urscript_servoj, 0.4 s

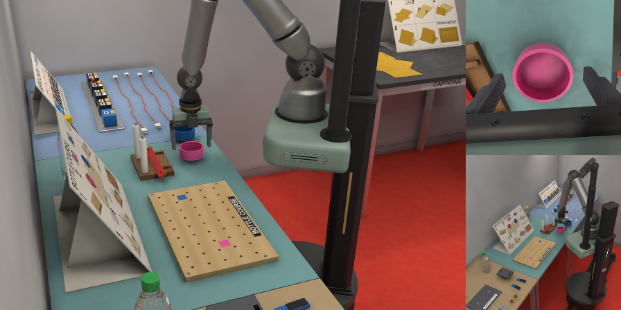R joints -10 32 2 136 -7 12 86, 378 73 771, 0 0 -100, -92 -38 0, 102. Torso joints 488. Base. Camera -13 1596 1546, 15 -88 -46, -98 -17 1
servoj([-0.1773, 0.5642, 0.0414, 2.3705, -0.1140, 0.2106, 1.5018])
rq_move(19)
set_torso([0.488])
set_base([0.000, 0.000, 0.0000])

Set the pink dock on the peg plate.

servoj([-0.1899, 0.6190, 0.0286, 2.3623, -0.1141, 0.1633, 1.5034])
set_base([0.000, 0.000, -0.0001])
